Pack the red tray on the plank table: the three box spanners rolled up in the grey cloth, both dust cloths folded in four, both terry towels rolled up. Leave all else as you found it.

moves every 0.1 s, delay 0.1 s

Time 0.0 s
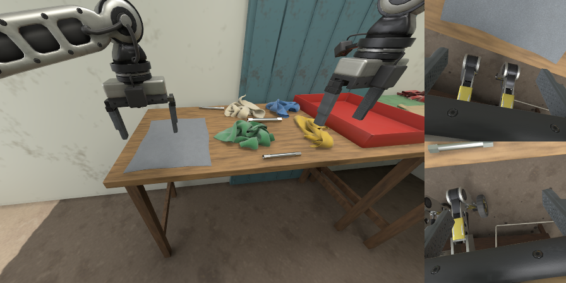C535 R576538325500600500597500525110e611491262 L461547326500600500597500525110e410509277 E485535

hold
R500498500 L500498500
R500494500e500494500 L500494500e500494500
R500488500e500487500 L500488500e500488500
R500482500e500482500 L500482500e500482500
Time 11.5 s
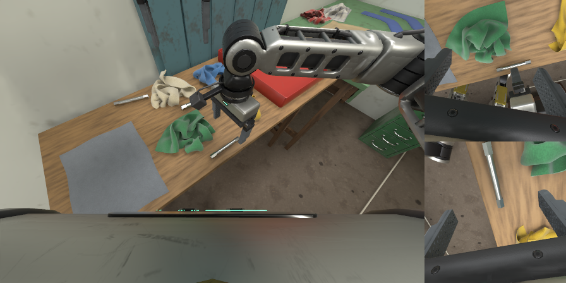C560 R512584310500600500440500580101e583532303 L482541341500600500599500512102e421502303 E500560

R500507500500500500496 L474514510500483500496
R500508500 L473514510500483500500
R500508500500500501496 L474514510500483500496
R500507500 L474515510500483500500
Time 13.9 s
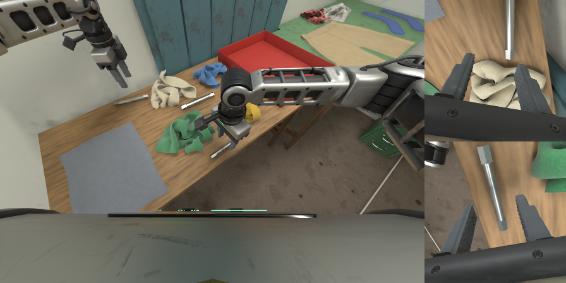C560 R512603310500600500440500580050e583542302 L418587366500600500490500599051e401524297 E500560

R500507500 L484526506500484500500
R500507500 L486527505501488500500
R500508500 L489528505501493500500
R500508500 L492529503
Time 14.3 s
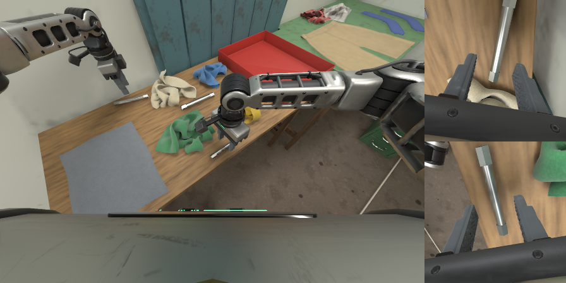C560 R512606310500600499440500580046e583544301 L412598369500600500468500595046e404530298 E500560

R500507500500500500503 L495528502500499501500
R500504500 L497518501
R500501500500500500496
L500500500
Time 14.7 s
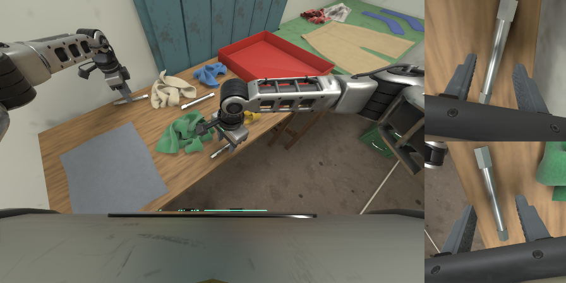C560 R512609309500600499440500580049e583545301 L409609370500600500465500594046e408536300 E500560

L500500500
hold
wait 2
R500501500 L500501500500500500497
R500504500501500500503 L500504500
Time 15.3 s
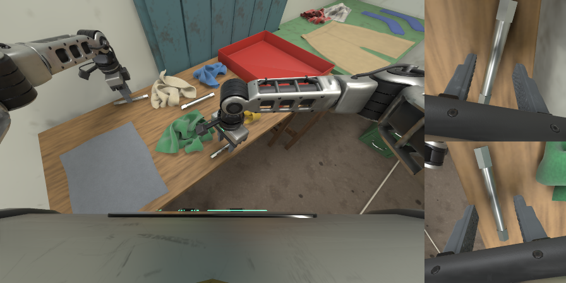C560 R512609310500600499440501580045e583545301 L409609370500600500465500594046e408536300 E500560

R500506500 L500506500500500499500
R500506499500500501492 L501506500500500499497
R500506500 L500506500
R500506500500500500500 L500506500
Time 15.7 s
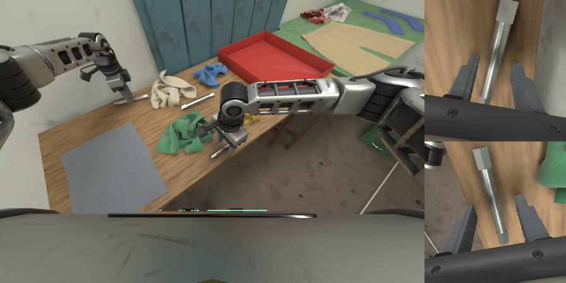C560 R512611310500600500440500580046e583546300 L409611370500600500465500594040e408537300 E500560

R500506500 L500505500
R500506500 L500505500
L500504500500501500500
hold
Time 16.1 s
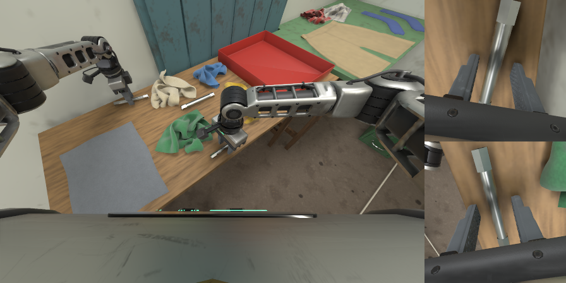C560 R512614310500600500440500580040e583547300 L409614370500600500465500594040e410538300 E500560

hold
hold
R500500500500500500487 L500500500500500500487
hold
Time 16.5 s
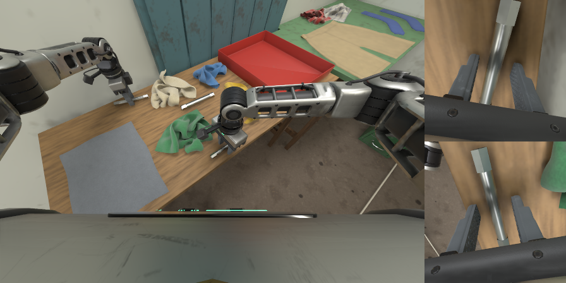C560 R512614310500600500440500580037e583548300 L409614370500600500466500594040e410539300 E500560

hold
hold
R500500500500500500486 L500500500500500500486
hold
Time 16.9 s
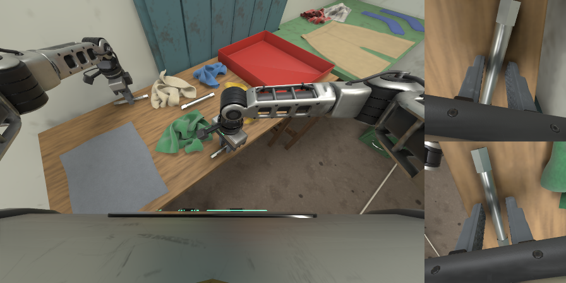C560 R512614310500600500440500580016e583548300 L409614370500600500466500594019e410539300 E500560

hold
hold
R500500500500500500492 L500500500500500500490
R500500500500500500492 L500500500500500500490
R500500500500500500492 L500500500500500500491
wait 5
R500490500500504500500 L503484499500502500500
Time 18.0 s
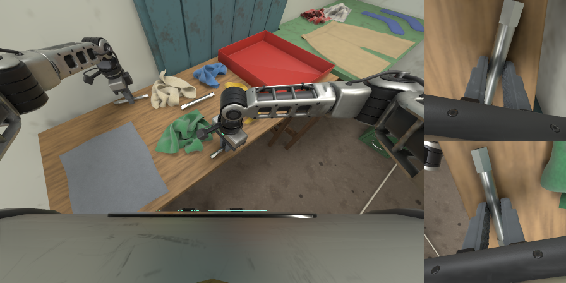C560 R512614310499600500440500580016e583548300 L409614370500600500466500594019e410539300 E500560

R500481501500507500500 L508468497500504500500
R500476501500509500500e501486504 L513462494500505500500
R501476502500509500500e501485504 L519466490500506500500
R501476503500509500500e500488503 L524471488500506500500
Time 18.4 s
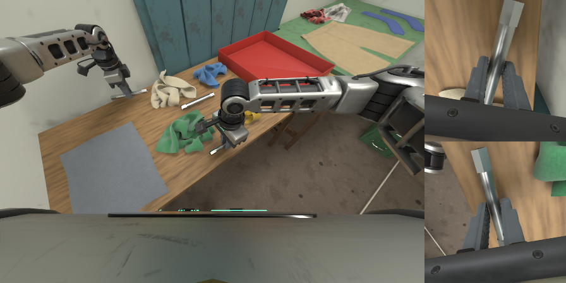C560 R512608310499600500447500585016e583545301 L412604368500600500471500596019e404533298 E500560

R501477503500508500500e501490502 L527474487500506500500
R501477504500508499500e500492502 L530477486499505500500
R501477505500509499500e500492502 L532480485499505499500
R500477506500509500500e501490502 L533484485500506499500
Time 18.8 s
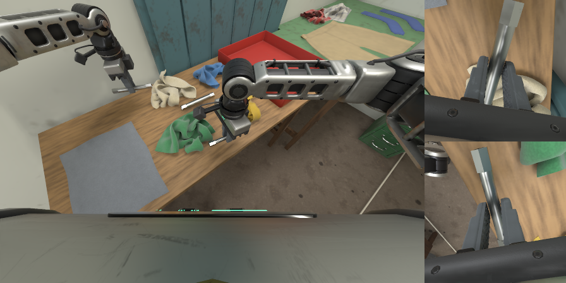C560 R512598311500600500458500591016e584540302 L424592363500600500479500598019e400526296 E500560

R500478506500508500500e501489502 L533485484500506500500
R501478507500506500500e501488502 L534487483499504500500
R501479507500504500500 L533490485500502500500
R501487504 L520495490500501500500
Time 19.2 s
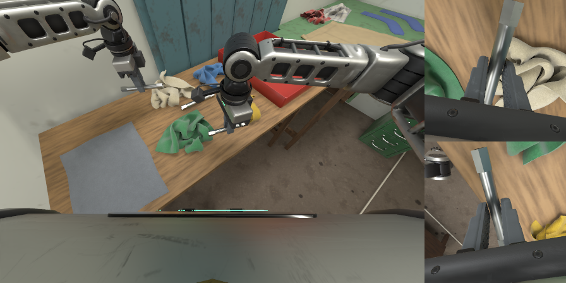C560 R512588314500600500469500595016e584536303 L438586356500600500486500599019e399523295 E500560

R500495501500501500500 L507498496
hold
hold
B500500501
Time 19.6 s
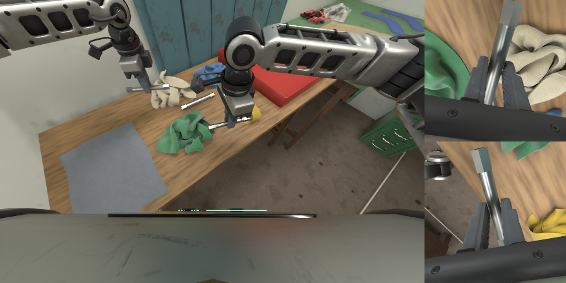C560 R512585315500600500471500596016e584534303 L443585353500600500487500599019e400522296 E500560

B500500507
B500500518
B500500532
R499500500 B500500545
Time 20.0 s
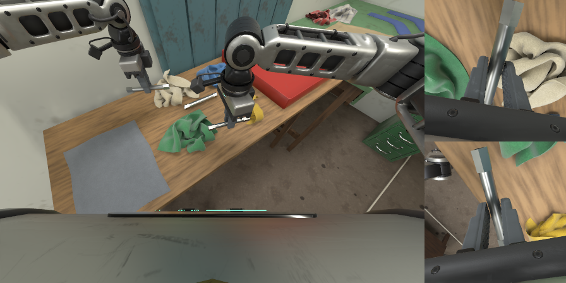C560 R512585315500600500471500596016e583534303 L443585353500600500487500599019e400522296 E500560

L498499500 B500500556
R499500500 B500500564
B500500571
L500500499 B500500575
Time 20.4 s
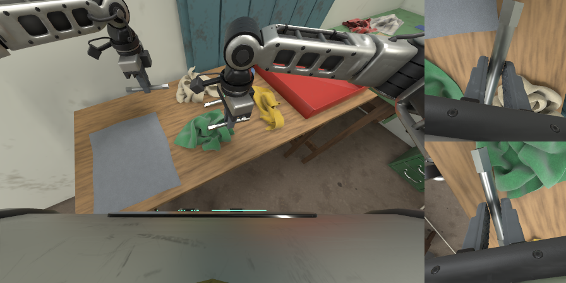C560 R512585315500600500471500596016e585534301 L442585353500600500487500599019e402522298 E500560

B500500577
B500500577
B500500574
B500500568
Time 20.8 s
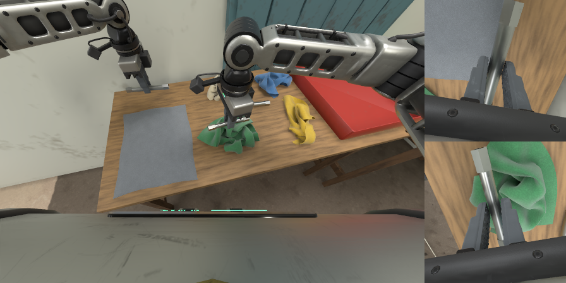C560 R512585315500600500471500596016e586534301 L443585353500600500487500599019e402522298 E500560

B500500560
B500500550
B500500539
L501499501 B500500527
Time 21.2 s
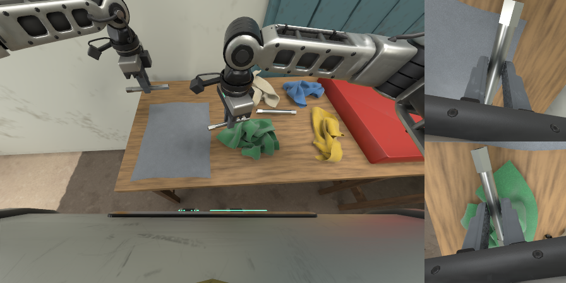C560 R512585315500600500471500596016e585534302 L443585353500600500487500599019e401522297 E500560

B500500513
R501500500 L502499501
hold
hold
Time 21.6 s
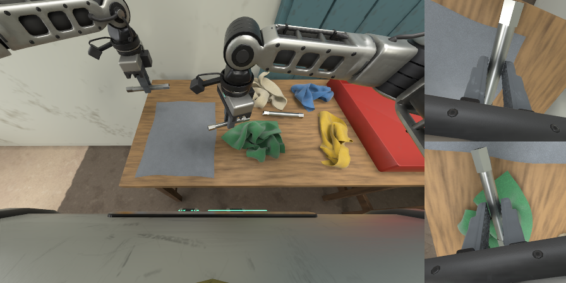C560 R512585315500600500471500596016e583534303 L443585354500600500487500599019e400522296 E500560

hold
L511505496500501500500
L523511492500503500500
L528515490500503500500
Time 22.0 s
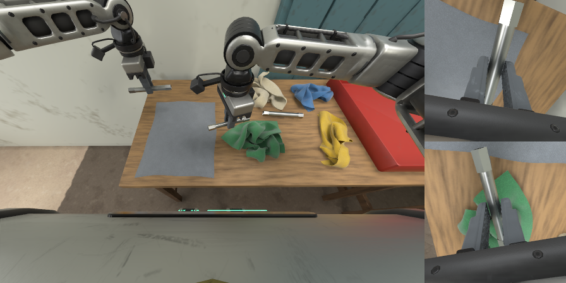C560 R512585315500600500471500596016e584534303 L445585353500600500488500599019e401522296 E500560

L526515490500503500500
L526516491500503500500
L525517491500503500500
L524519491500503499500
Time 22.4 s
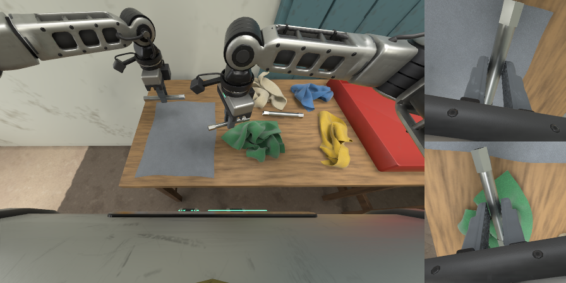C560 R512585315500600500471500596016e584534303 L457593349500600500493500600019e405525299 E500560

L523520492500503499500
L520522493500503500500
L518524494500503500500
L513527495500502500500
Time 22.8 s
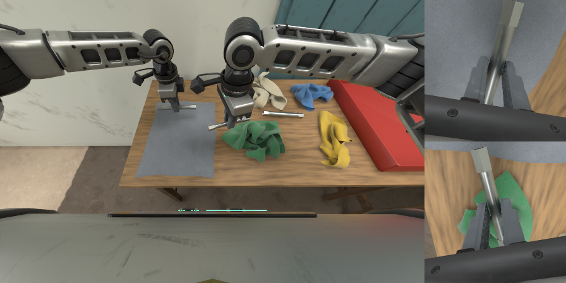C560 R512585315500600500471500596016e583534303 L467602345500600500497500600019e410529302 E500560

L509528496500502500500
L505520498
L502510500
L500505500
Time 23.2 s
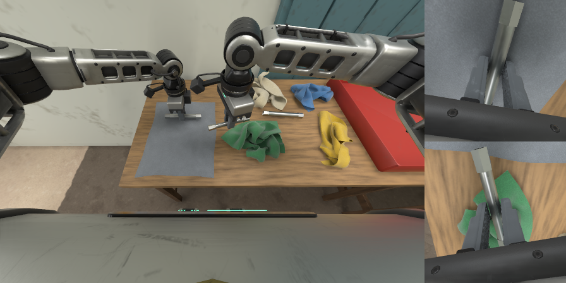C560 R512585315500600500471500596016e583534303 L470612344500600500500500600019e414535303 E500560

L500505500
L500503500
L500501500
hold
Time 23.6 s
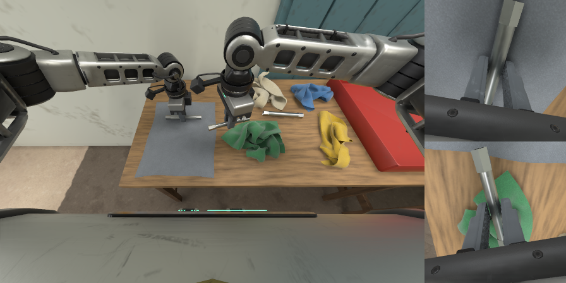C560 R512585315500600500471500596016e583534303 L470614344500600500500500600019e415536303 E500560

hold
L500499500500500500504
hold
L500500500500500500514
L500500500500500500511
hold
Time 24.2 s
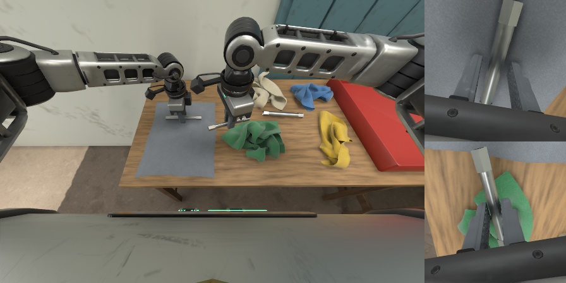C560 R512585315500600500471500596016e583534303 L470614344500600500500500600033e415536303 E500560

hold
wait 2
L495482501
L490466502
L481461504
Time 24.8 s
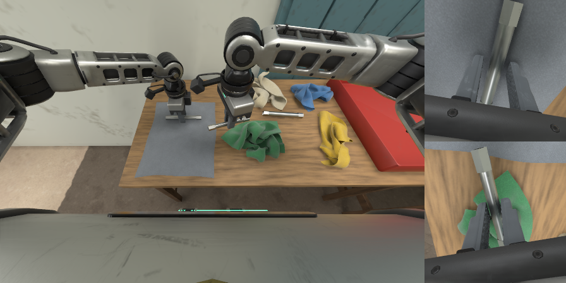C560 R512585315500600500471500596016e583534303 L470613344500600500500500600030e414535303 E500560

R498500501501500500500 L474467506
R488502507504502501500 L467473508
R477504513508504501500 L463478508e478486487
R471506515509505501500 L460484508e480489487
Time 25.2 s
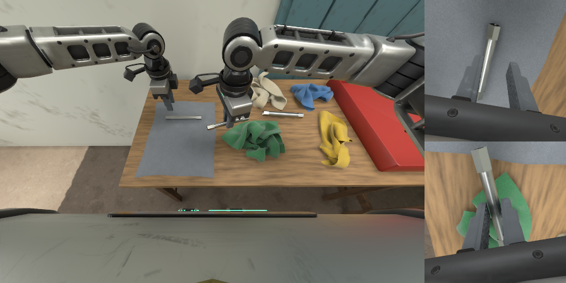C560 R510585316499600503472497596016e582534304 L459597347500600500500500600030e405528300 E500560

R470506516510506502500 L459487509
R471508516510506502500 L459490510
R471508515510505502500 L458492510
R471508515510505502500 L457494509
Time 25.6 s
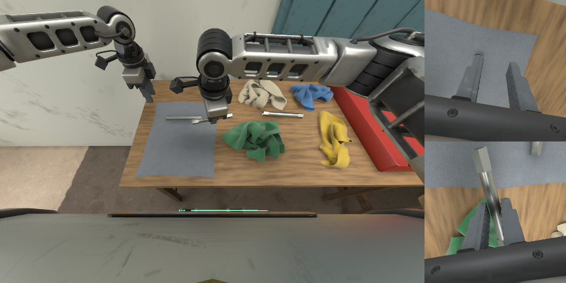C560 R498589323499599517480484597016e571536307 L442591350500600500500500600030e398524294 E500560

R472509515510505502500 L457496509
R473510515510505502500 L457498509
R473511515510505501500 L460500509
R473513515510505501500 L475500505
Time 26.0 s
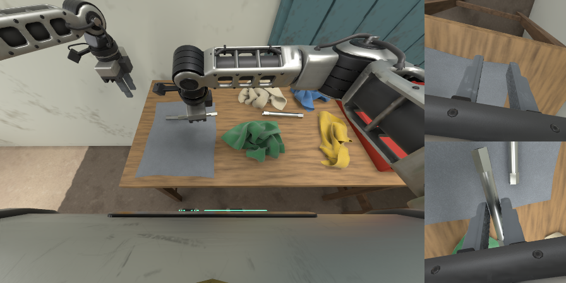C560 R486593329498595531488469594016e559538308 L423589354500600500500500600030e392524290 E500560

R475515514510505502500 L491500502
R477517513510505502500
R479520511509505502500
R483524509507503501500
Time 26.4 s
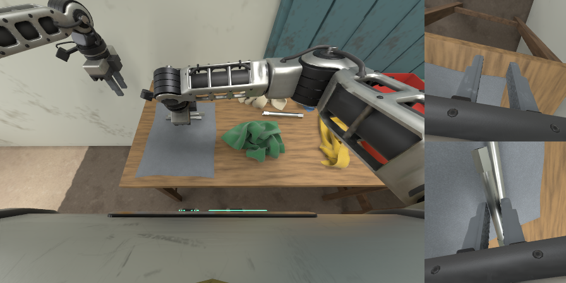C560 R475599335499590544496456590016e547541307 L417589356500600500500500600030e391525289 E500560

R489527506504502501500
R495521503
R499513500
R500508499e499501500
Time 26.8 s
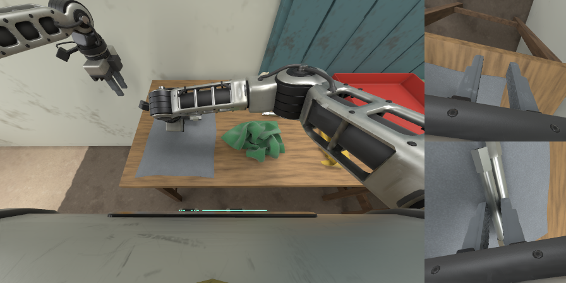C560 R470609338500587550500450587016e541547304 L417589356500600500500500600030e392525289 E500560

R500507500
R500504500
hold
hold
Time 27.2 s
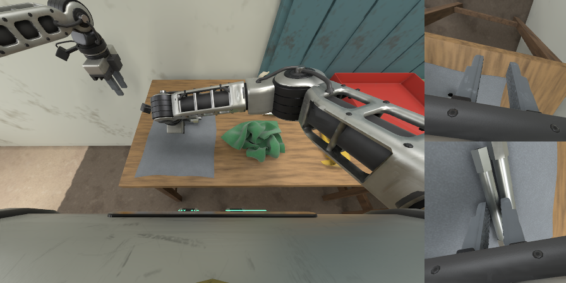C560 R470612338500587550500450587016e540547304 L417588356500600500500500600030e392524289 E500560

hold
R500499502500500500515
R500498503
R500498504
R500498504500500500509
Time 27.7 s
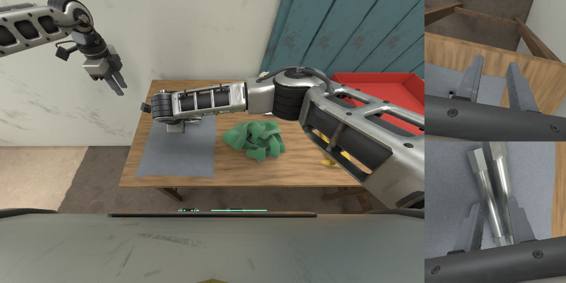C560 R470611339500587550500450587031e540547304 L417588356500600500500500600030e392524289 E500560

R500497505
R500498505
R500499504
hold
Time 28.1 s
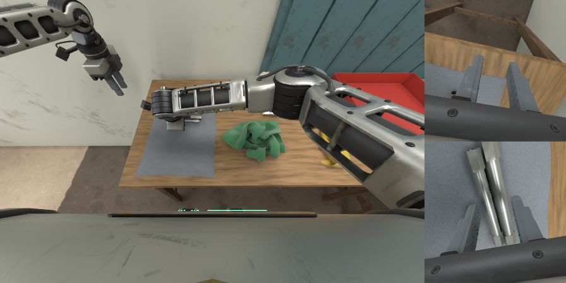C560 R470610341500587550500450587040e540547305 L417589356500600500500500600030e392524289 E500560

R500500502
R500500502
hold
hold
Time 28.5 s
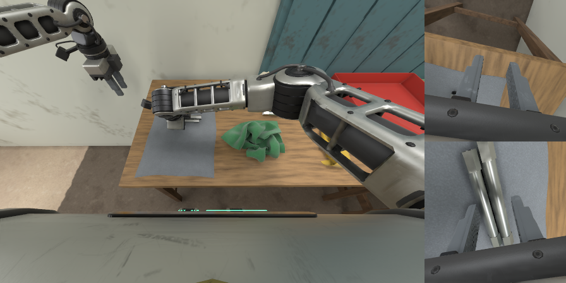C560 R470610342500587550500450587040e540547305 L417588356500600500500500600030e392524289 E500560

R500496496
R500490491
R504477487
R509466487
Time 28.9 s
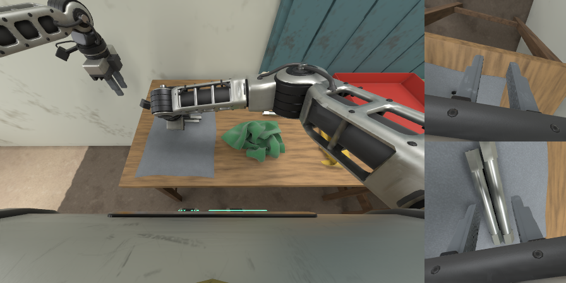C560 R470608340500587550500450587040e541546305 L417588356500600500500500600030e392524289 E500560

R517463489498500500500
R525466492496501500500
R532471495495501499500e531482506
R536475498494501499503e535482504
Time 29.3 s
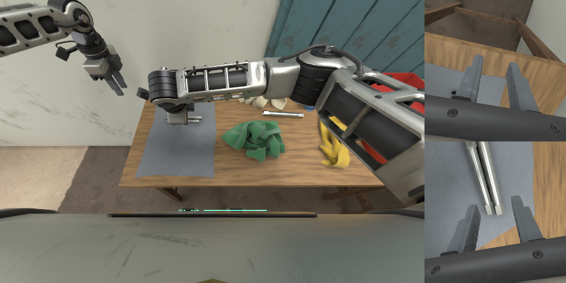C560 R477594335499588548500452588040e549540308 L417589356500600500500500600030e392524289 E500560

R539480500493501500500
R541483501492501500496
R543487503493501500500
R543489504493502500495
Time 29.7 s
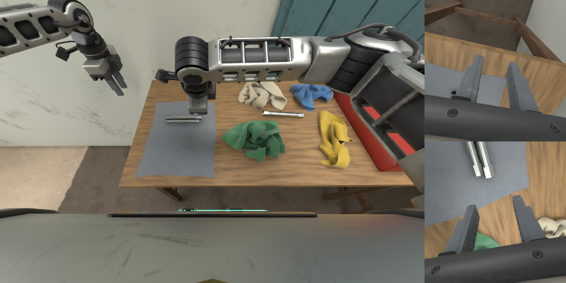C560 R493585334500592540501460592043e565534308 L417589356500600500500500600030e391524289 E500560

R543492505493502500505
R543494506493501500500
R544497506493501500500
R543499506493501500500
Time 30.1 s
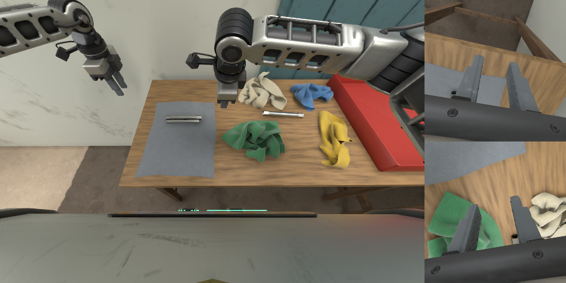C560 R509581336500595532503469595038e582532304 L417589356500600500500500600030e392524289 E500560

R543501506493501500500
R543502507493501500500
R543504508493501500500e524496485
R543506508493501499503
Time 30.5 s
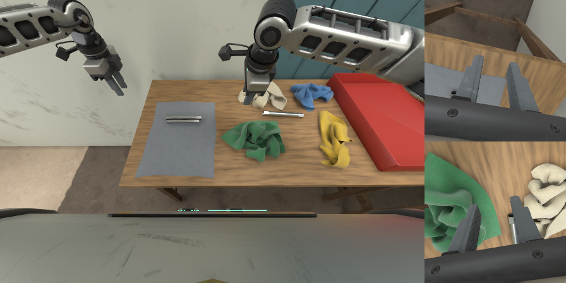C560 R530581339500598520505480598038e595532297 L417589356500600500500500600030e392524289 E500560

R543508508494502499500
R542511508493502500500
R541514508493501500500
R540516508494501500497
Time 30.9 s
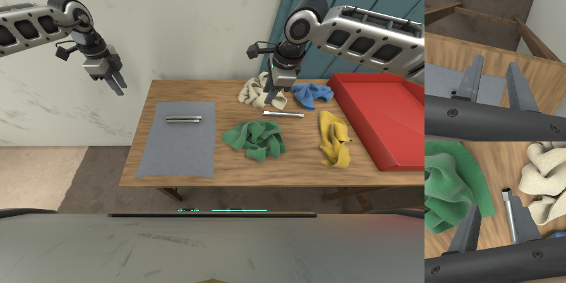C560 R548584342500599510507490599038e603532291 L417588356500600500500500600030e391524289 E500560

R538520508494501500500
R536524507494501500500
R532529507
R527533507
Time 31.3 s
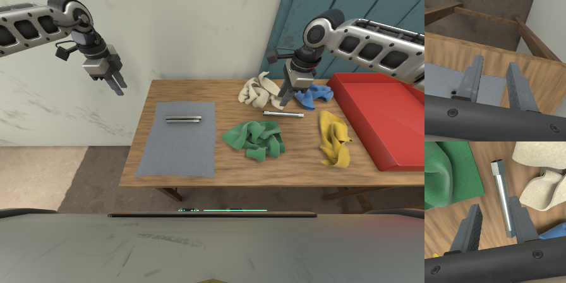C560 R564593346500600501508499600035e607534287 L417588356500600500500500600030e391524289 E500560

R519538505e500511497
R512538503e498510499
R506524502
R502509501
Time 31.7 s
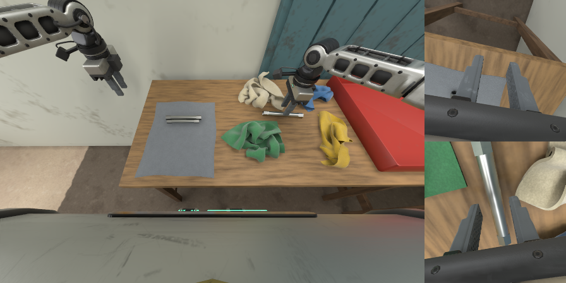C560 R573606348500600500508500600035e607539286 L417589356500600500500500600030e391524289 E500560

R500500500
hold
hold
R500500500
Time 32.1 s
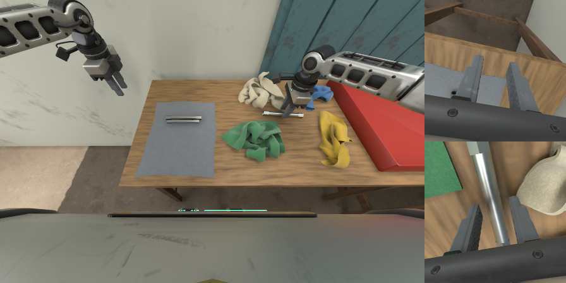C560 R573610348500600500508500600035e607540286 L417589356500600500500500600030e392524289 E500560

R500502500
R500505500
R500508500
R500508500
R500506500
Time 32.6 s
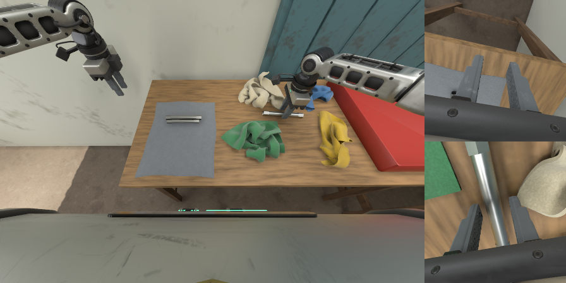C560 R574612348500600500508500600035e607541286 L417589356500600500500500600030e392524289 E500560

R500503500
hold
hold
R500500500500500500489
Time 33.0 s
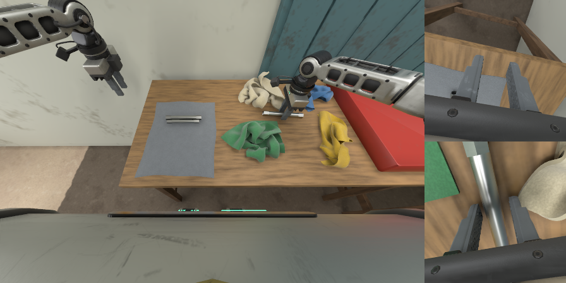C560 R574614348500600500508500600035e606541286 L417589356500600500500500600030e392524289 E500560

hold
hold
hold
hold
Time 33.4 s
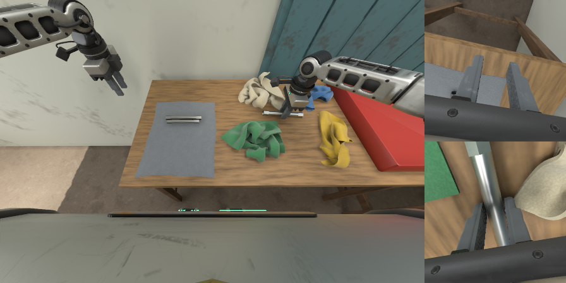C560 R574614348500600500508500600024e606541286 L417589356500600500500500600030e392524289 E500560

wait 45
R500500500500500500490
R500500500500500500490
R500500500500500500490
hold
hold
hold
hold
hold
hold
hold
R496484495
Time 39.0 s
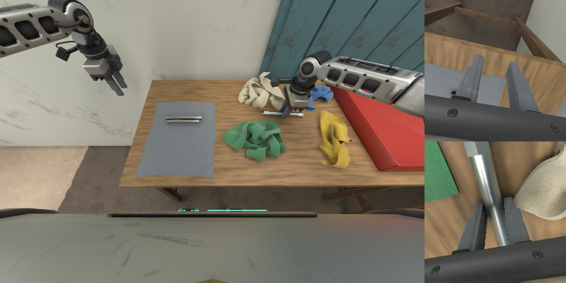C560 R574614348500600501508499600023e606541286 L417589356500600500500500600030e392524289 E500560

R491468491499499500500
R484461491500499500500
R477466492
R472471493500499500500
